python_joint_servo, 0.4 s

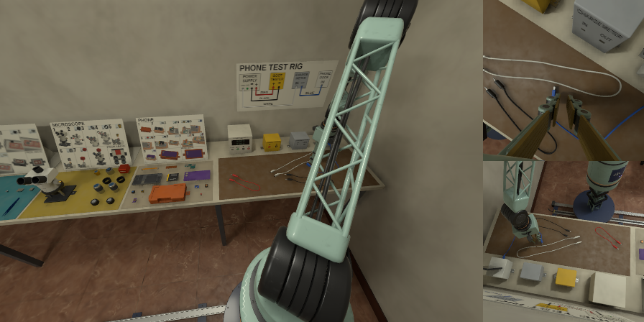R joints 70 54 96 3 33 -61, 321 -754 45, 1 7 -100, -20 -98 -7, 18. Torso joints 180. Base. Camera 40 154 830, 53 -49 -69, -68 -73 0
arm.servo_j([1.216, 0.949, 1.670, 0.056, 0.583, -1.062])
arm.gripper.move(0.018)
torso.move(0.180)
base.move(0.000, 0.000, 0.000)

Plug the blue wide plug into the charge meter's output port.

arm.servo_j([1.230, 0.981, 1.630, 0.128, 0.660, -1.134])
